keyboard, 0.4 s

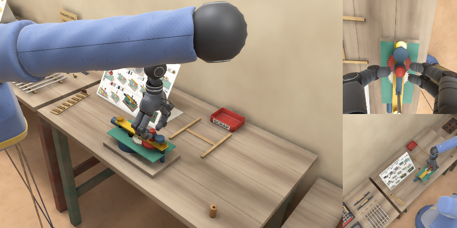R -42 760 998, -3 100 -3, -66 -4 -75, 40, tips 0 -32 159, 15 31 160, -15 30 160. Base. Camera 889, 2 56 83, 100 -4 0

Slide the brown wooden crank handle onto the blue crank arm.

> r8
